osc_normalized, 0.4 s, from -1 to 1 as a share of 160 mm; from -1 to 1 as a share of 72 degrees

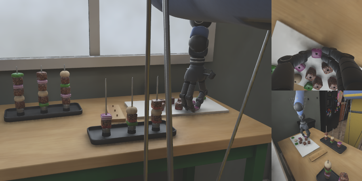R 745 -352 34, 0 0 -100, -31 95 0, 29, tips 0 -27 176, 15 25 178, -15 25 178. Camera -246 346 414, 89 -38 -26, -39 -92 2

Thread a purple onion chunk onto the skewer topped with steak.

[-0.022, 0.037, 0.192, 0.001, 0.000, -0.013, 0.81, 0.000, 0.000, 0.000, 0.000, 0.000, 0.000, 0.000, 0.000, 0.000]
